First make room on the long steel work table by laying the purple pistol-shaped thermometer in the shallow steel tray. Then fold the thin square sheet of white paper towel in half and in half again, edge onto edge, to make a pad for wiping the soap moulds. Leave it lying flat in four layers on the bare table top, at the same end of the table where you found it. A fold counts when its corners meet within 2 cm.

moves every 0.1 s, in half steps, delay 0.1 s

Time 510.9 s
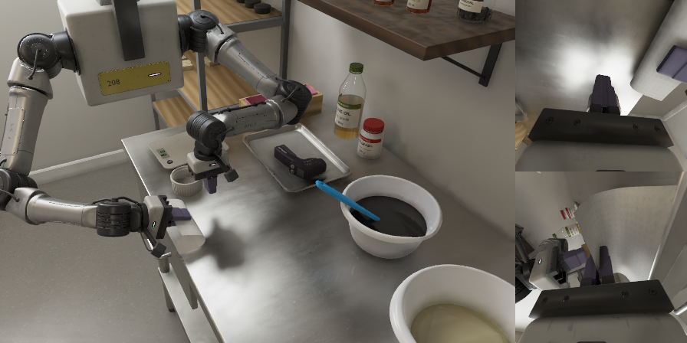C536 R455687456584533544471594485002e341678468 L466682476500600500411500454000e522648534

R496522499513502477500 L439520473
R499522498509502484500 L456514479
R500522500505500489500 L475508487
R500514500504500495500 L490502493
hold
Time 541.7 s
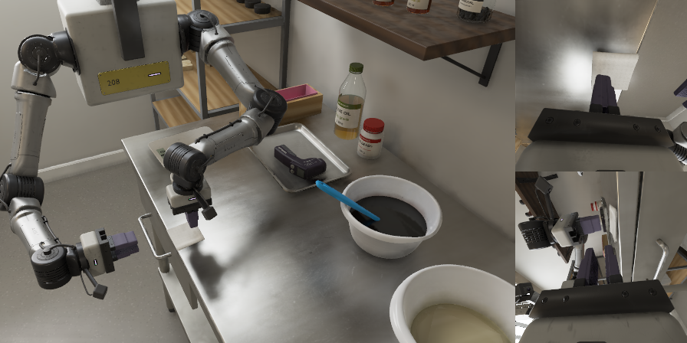C536 R427687434589504546497600498015e339688480 L458688451500600500410500457000e504647518

L499544502
L498530499
L501516498
L502506501
L510506507
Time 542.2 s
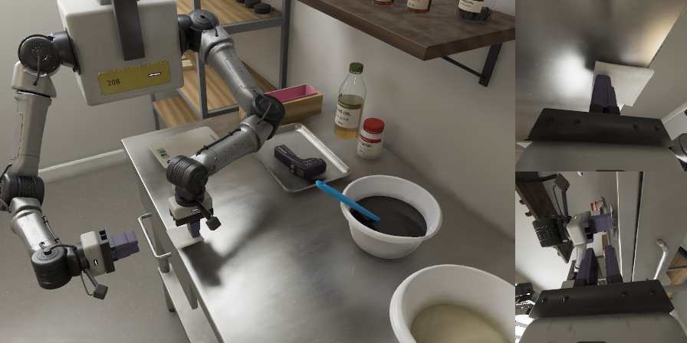C536 R427687434589504546497600498015e339688480 L458697451500600500411500454000e503652520

L521506514
L539506523
L554506530
L561506534
L560506531e546496538
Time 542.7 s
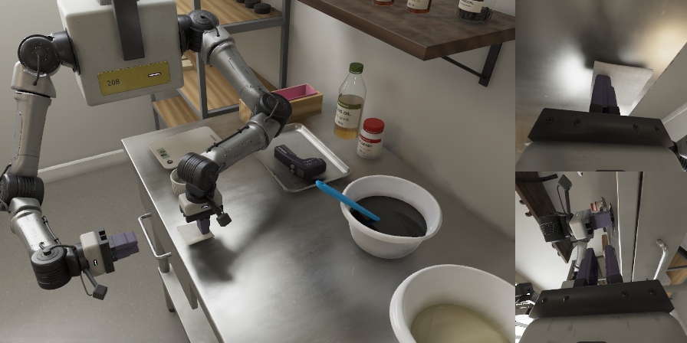C536 R427687434589504546497600498015e339688480 L466697455500600500411500454000e509652525

L545506525
L530506519
L514506510
hold
L501506502
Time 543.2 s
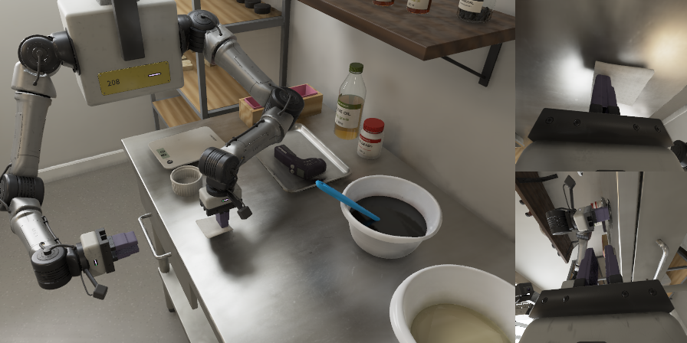C536 R427687434589504546497600498015e339688480 L476697460500600499411500454000e517652531

hold
R500500500500500500540 L501504502
R500500500500500500540 L501496502
R499500502500500500540 L501482502
R499500502500500500540 L501454502
R500500500500500500540 L503432505500500500528
R501500498500500500534 L506418516
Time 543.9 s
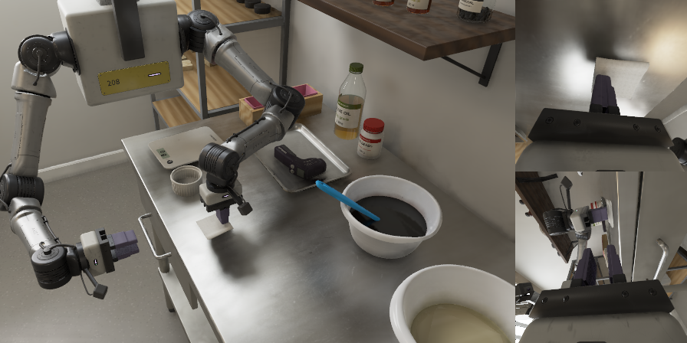C536 R427687434589504546497600498026e339689480 L476692461500600500411500454000e518650531

L509416527500500500540
L510422532500500500540e528460512
L510432530502500501540e528452512
L509452521502500501540e521456508
L505472512e515468506
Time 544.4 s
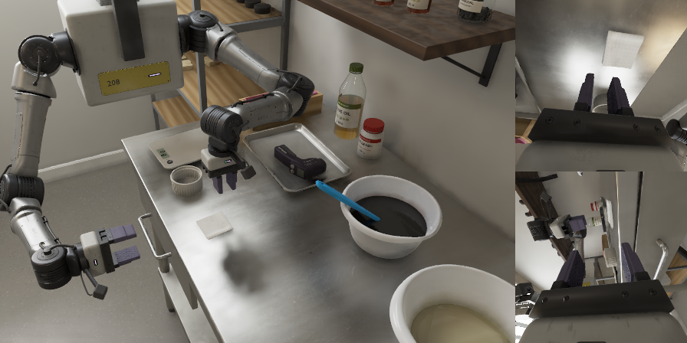C536 R427687434589504546497600498060e339688480 L478671468500600500411500454029e525639533

L500488506
hold
hold
hold
hold
